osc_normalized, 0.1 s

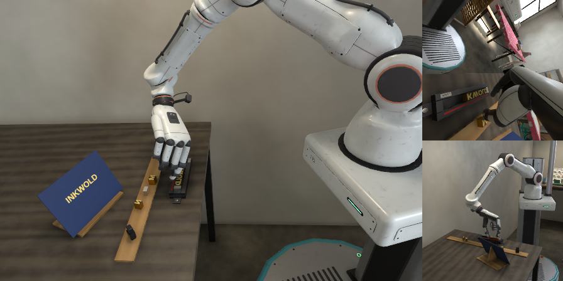R 524 -295 68, 38 17 -91, -36 93 3, 23, tips 22 35 177, 22 98 178, 9 62 104, -14 57 93, -30 55 84. Camera 541 451 663, -18 -81 -56, -97 25 -5

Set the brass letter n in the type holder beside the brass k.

[0.036, 0.027, 0.001, -0.004, -0.004, -0.243, 0.66, 0.000, 0.000, 0.000, 0.000, 0.000, 0.000, 0.000, 0.000, 0.000, 0.000, 0.000, 0.000, 0.000, 0.000, 0.000]
